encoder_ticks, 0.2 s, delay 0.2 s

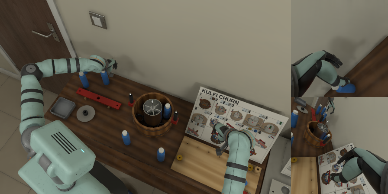R joints 67 73 -40 81 131 -88 -6, 559 -317 290, 0 0 -100, 59 81 0, 20, tips 13 16 105, 13 62 105, 5 37 62. L joints 88 75 -90 94 81 -62 83, 595 339 189, 0 0 -100, -97 -25 0, 40, tips 13 -13 105, 18 -65 106, 4 -66 106. Torso joints 265. Base. Camera 64 -359 1352, 38 33 -86, 61 -79 -4
2805,2873,1595,2974,3537,1047,1980,20,13,16,105,13,62,105,5,37,62,3048,2899,1028,3118,2970,1337,2994,40,13,-13,105,18,-65,106,4,-66,106,265,0,0,2048

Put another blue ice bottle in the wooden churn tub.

2805,2873,1595,2972,3536,1047,1979,20,13,16,105,13,62,105,5,36,62,2990,2955,1038,3053,2989,1423,2866,41,13,-13,105,18,-65,106,4,-66,105,265,0,0,2048
